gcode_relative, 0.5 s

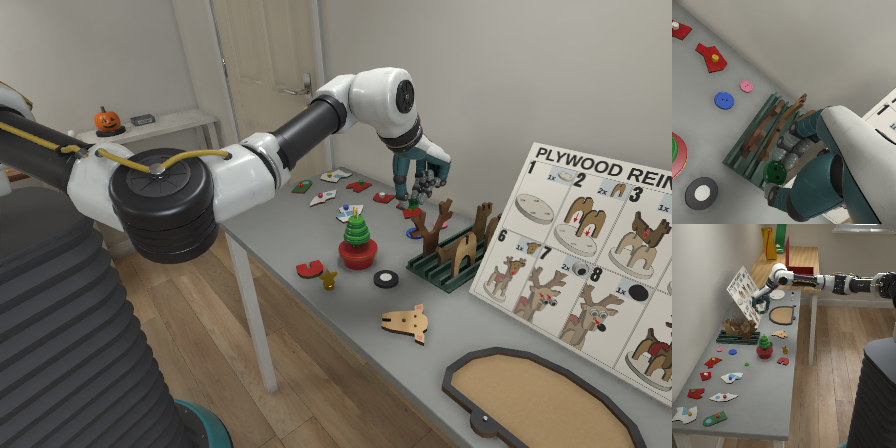R 464 -615 974, -4 5 -100, 96 -28 -5, 23, tips 15 25 124, 23 64 125, 7 63 125, -10 40 64, -22 39 57. Base. Camera -139 -858 1297, 72 49 -50, 53 -85 -8

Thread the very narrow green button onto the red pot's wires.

G91 G1 X10.1 Y70.8 Z-1.8 A-0.3 B0.1 C19.6 S8.3
